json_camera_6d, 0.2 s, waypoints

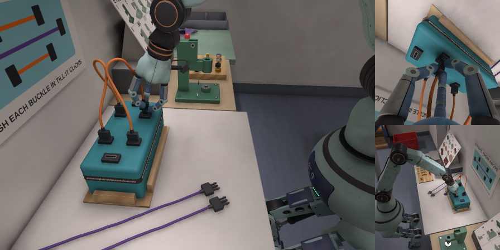R -120 -63 638, -34 71 62, 0 66 -75, 15, tips 0 -7 146, 21 12 148, -3 15 140. Base. Camera 499, 0 -80 -61
{"arm": {"position": [-0.120, -0.063, 0.638], "rotation": [0.939, 0.258, 0.225, -0.001, 0.659, -0.753], "gripper": 0.015, "thumb": [0.000, -0.007, 0.146], "index": [0.021, 0.012, 0.148], "middle": [-0.003, 0.015, 0.140]}, "base": [0.000, 0.000, 0.000]}

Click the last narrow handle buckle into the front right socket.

{"arm": {"position": [-0.120, -0.064, 0.637], "rotation": [0.939, 0.259, 0.224, -0.002, 0.658, -0.753], "gripper": 0.000, "thumb": [0.000, 0.013, 0.133], "index": [0.016, 0.009, 0.146], "middle": [0.003, -0.002, 0.133]}, "base": [0.000, 0.000, 0.000]}
